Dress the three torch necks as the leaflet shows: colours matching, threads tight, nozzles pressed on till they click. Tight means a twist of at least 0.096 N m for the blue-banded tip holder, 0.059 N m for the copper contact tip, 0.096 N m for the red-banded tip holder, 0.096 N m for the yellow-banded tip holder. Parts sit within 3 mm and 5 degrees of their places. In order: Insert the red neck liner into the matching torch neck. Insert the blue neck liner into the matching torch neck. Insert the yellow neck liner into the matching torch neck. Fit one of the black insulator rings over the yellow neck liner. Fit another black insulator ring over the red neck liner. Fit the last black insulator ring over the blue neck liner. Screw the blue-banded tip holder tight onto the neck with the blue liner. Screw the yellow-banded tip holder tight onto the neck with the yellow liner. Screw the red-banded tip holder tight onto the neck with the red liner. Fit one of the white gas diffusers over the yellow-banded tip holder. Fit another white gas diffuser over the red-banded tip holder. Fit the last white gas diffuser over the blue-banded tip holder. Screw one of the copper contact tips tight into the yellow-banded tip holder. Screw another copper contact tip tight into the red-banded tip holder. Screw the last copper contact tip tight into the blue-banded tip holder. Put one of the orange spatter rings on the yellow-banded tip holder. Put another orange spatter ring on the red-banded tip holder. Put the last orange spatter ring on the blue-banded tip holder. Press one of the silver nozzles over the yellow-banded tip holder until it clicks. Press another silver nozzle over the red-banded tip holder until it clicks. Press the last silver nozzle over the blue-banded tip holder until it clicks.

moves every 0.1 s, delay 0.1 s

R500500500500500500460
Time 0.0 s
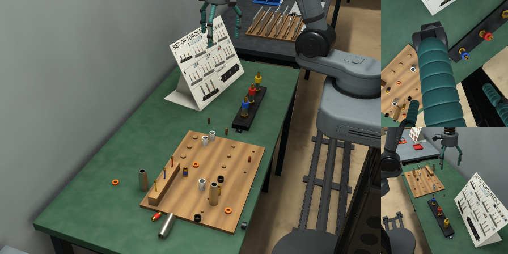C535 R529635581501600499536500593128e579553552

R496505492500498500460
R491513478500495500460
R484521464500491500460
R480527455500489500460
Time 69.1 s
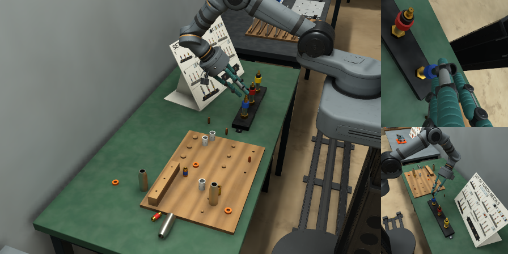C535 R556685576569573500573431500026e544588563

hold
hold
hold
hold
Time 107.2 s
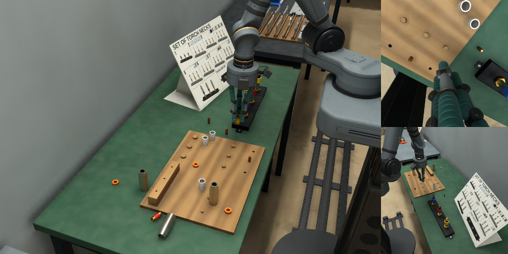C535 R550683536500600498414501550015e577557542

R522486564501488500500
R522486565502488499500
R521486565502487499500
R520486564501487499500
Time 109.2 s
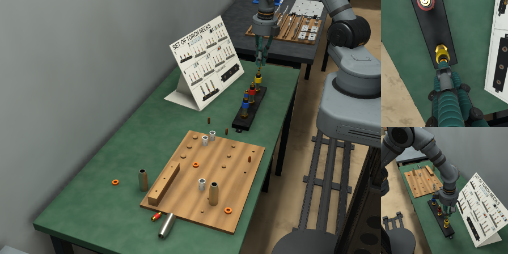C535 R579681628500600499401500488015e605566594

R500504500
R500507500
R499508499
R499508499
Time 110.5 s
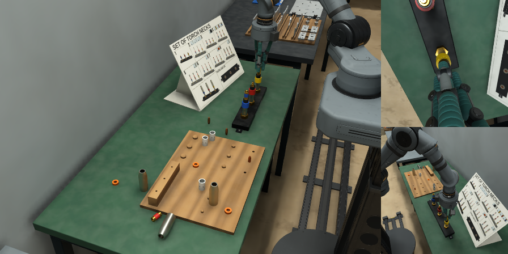C535 R579687628500600499400500491015e603569596

R500501500500546500500
R500501500500556501500
R500501500500558500500
R500501500499557500500
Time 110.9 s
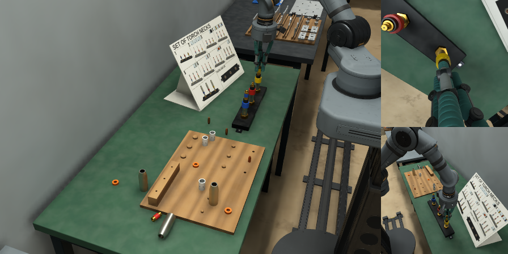C535 R579687628500600500422500563015e603569596

R500501500499557501500
R500501500500557500500
R500501500500557500500
R500501500500557501500
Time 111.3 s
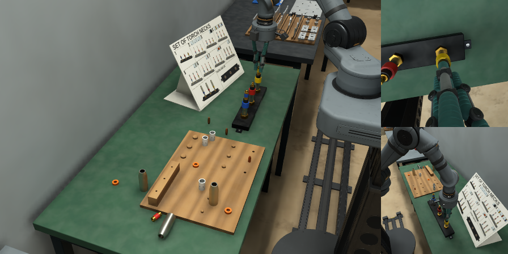C535 R579687628500600500499500600015e601568596

R500501500499557501500
R500501500499557500500
R500501500500557500500
R500501500500558500500
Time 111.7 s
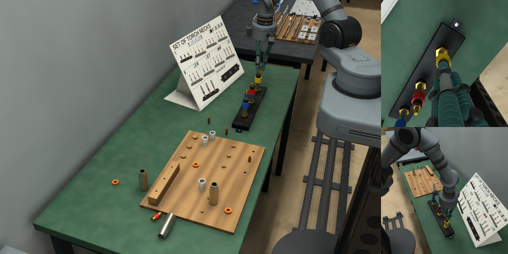C535 R579687628500600499575500566015e600567596

R500501500500558500500
R500501500500557500500
R500501500500557500500
R500501500500557500500e499500500
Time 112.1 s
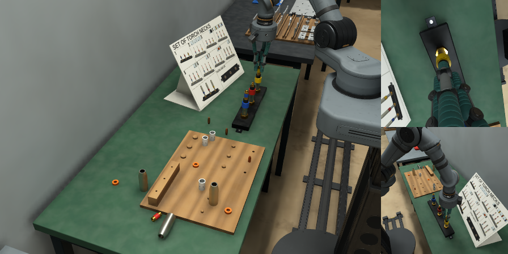C535 R579687628500600499599500484015e598567595

R500501500500557500500
R500501500500557500500
R500501500500557500500
R500501500500557500500
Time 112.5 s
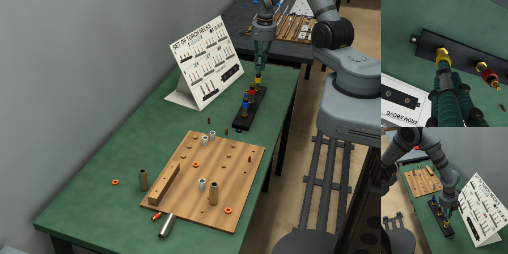C535 R579687628500600499551499414015e597567595

R501501500500557500500
R501501500500557500500
R501501500500557500500
R501501500500557500500
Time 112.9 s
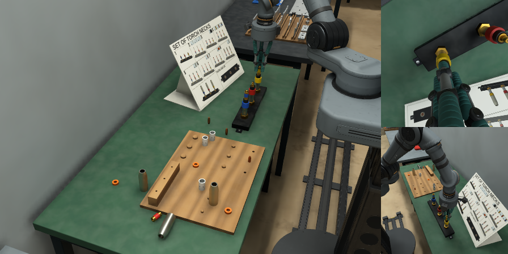C535 R579687628500600499467499406015e595567594

R501502500500554500510
R501501500500534500507
hold
hold
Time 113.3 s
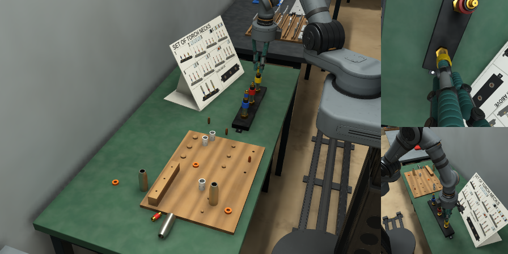C535 R580687628500600499424499435022e594568593

R499500500500496499500
R499500500500476499500
R499500500500453500500
R501500501500443500500
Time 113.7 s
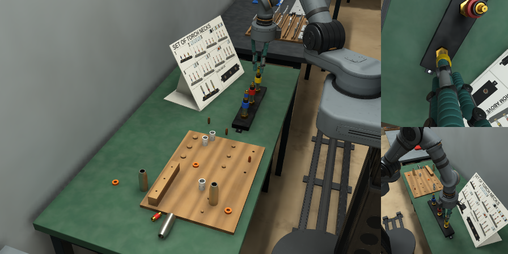C535 R579687628501600499453500412022e594568594

R501500500500443500500
R500500500500443500500
R499500500500443501500e509500504
R500500500500442501500
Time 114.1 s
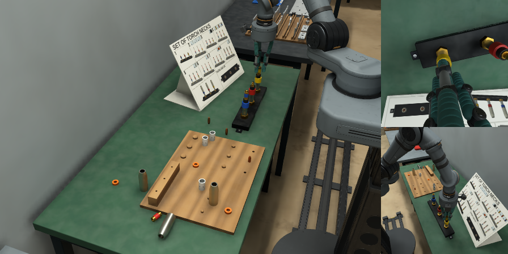C535 R579687628501600500537500407022e596567595

R501500500500442500500
R500500500499443500500
R499500500499442500500
R500500501500442500500
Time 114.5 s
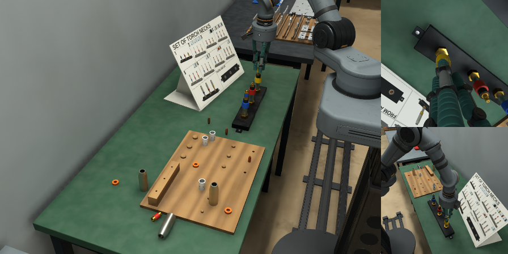C535 R579687628500600500596499470022e598567596

R501500500500443500500
R500500499500443500500
R499500500500442500500
R500500500499442500500
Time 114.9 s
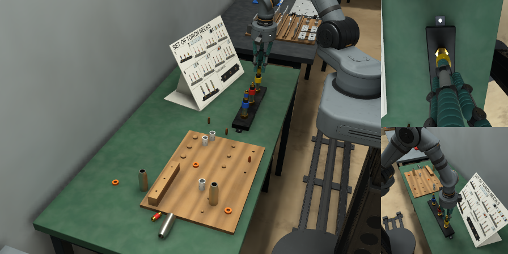C535 R579687628500600500584500555022e599568596

R501500500499443500500
R500500500500443500500
R500500500500442500500
R500500500500442500500
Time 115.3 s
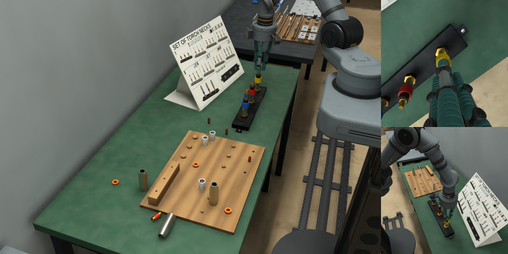C535 R579687628500600499511500599022e601568596

R500500500500443500500
R500500500500443500500
R500500500500443500500
R500501500500442500500
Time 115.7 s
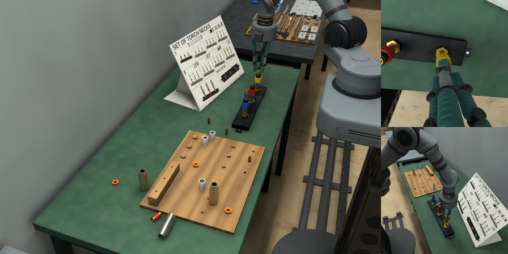C535 R579687628500600499431501572022e603569596

R500500500500443500500
R500500501500442500500
R500500500500446500478
R500500500500467500500
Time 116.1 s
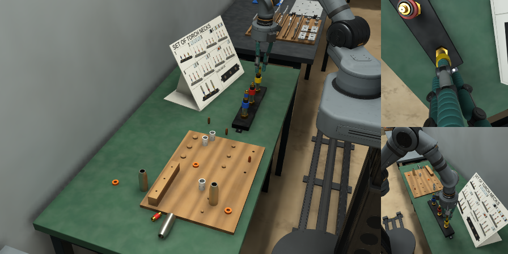C535 R579687628500600499400500495021e604570596

R500500500500489500500
hold
hold
hold
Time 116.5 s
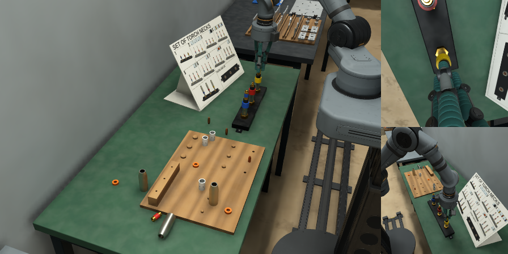C535 R579687628500600499401500485015e604570596

hold
hold
R500500500500524500500
R500500500500549500500
R500500500500557500500e500500500
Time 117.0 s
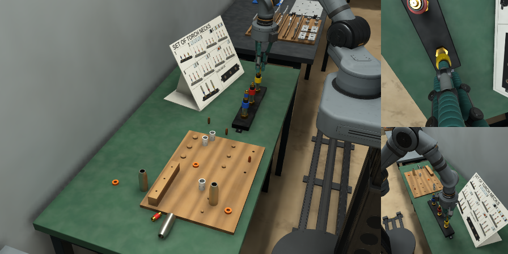C535 R579687628500600499402500521015e603569596

R500500500500558500500
R500500500500558500500
R500500500500557500500
R500500500500557500500
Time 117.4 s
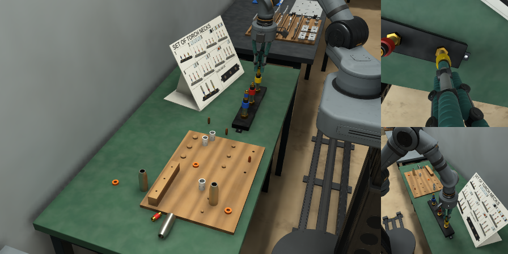C535 R579687628500600500454501589015e602569596

R500500500500558501500
R500500500500558501500
R500500500500557500500
R500500500500558500500
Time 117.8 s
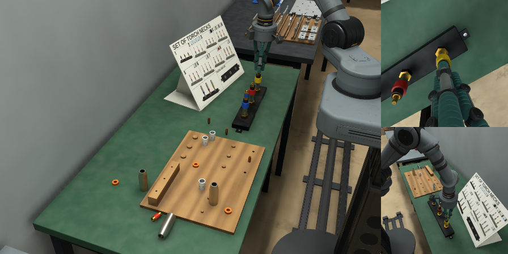C535 R579687628501600500539500592015e600568596

R500500500500558501500
R500500500500557501500
R500500500500557501500
R500500500500557500500
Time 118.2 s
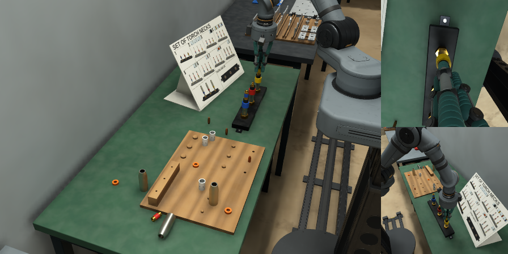C535 R579687628500600500596500529015e599568596

R500500500500558500500
R500500500500558500500e500500500
R500500500500558500500
R501500500500557501500
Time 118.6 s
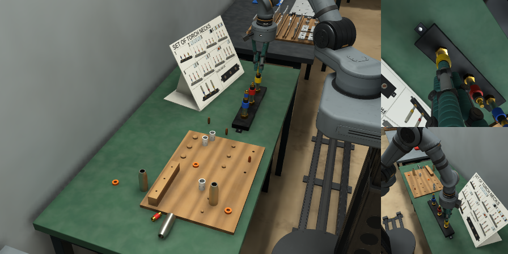C535 R579687628500600499583499444015e598568596

R500500500500558500500
R500500500500558500500
R501500500500557500500
R501500500500557500500
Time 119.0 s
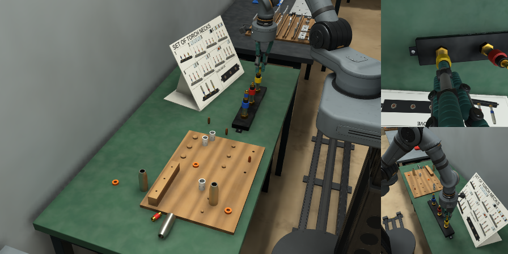C535 R579688628500600499510499400015e596567595

R501500500500557500500
R501500500500558500500
R501500500500553500510
R501500500500533499507
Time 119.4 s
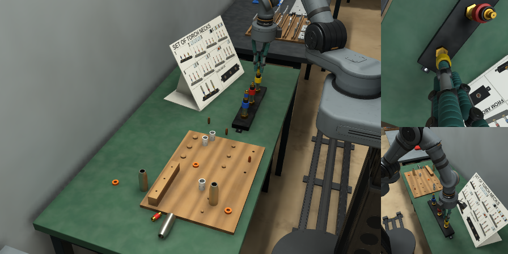C535 R579688628500600499431499427016e594568594

hold
R499500500500502500500
R499500500500496500500
R500500500500475500500
